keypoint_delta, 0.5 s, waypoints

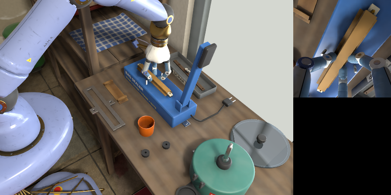R 32 684 757, -7 100 -4, 82 8 56, 23, tips 0 -21 147, 16 11 145, -15 11 145. Base. Camera 1562, 0 73 69, 100 0 0

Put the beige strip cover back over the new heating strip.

R498501499517501511493498495t500502499i498499499m500498499 B500500500
